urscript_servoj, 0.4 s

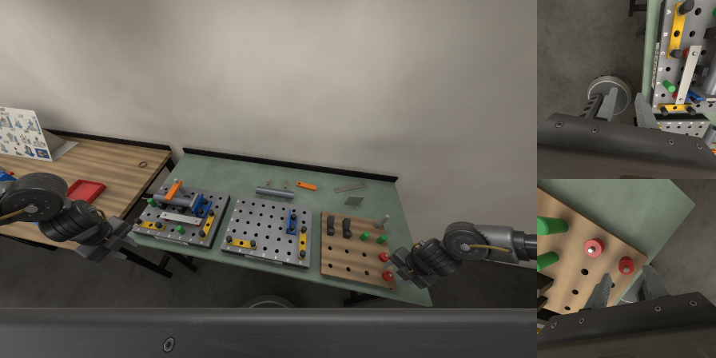R joints 69 73 -124 117 -41 -27 0, 267 -455 96, 0 0 -100, -83 -56 0, 54. L joints 88 78 -112 130 -71 -16 25, 309 449 227, 0 0 -100, 91 -42 0, 32. Torso joints 942. Base. Head 0 51. Camera 126 0 812, 63 0 -78, 0 -100 0
servoj([1.2091, 1.2735, -2.1712, 2.0495, -0.7132, -0.4789, -0.0080]) # right
rq_move(130) # right
servoj([1.5303, 1.3632, -1.9592, 2.2730, -1.2382, -0.2789, 0.4313]) # left
rq_move(181) # left
set_torso([0.942])
set_base([0.000, 0.000, 0.0000])
set_head([0.0014, 0.8917])

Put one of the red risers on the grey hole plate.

servoj([1.1091, 1.2072, -2.1738, 1.9451, -0.5987, -0.4723, -0.0567]) # right
set_base([0.000, 0.000, 0.0004])
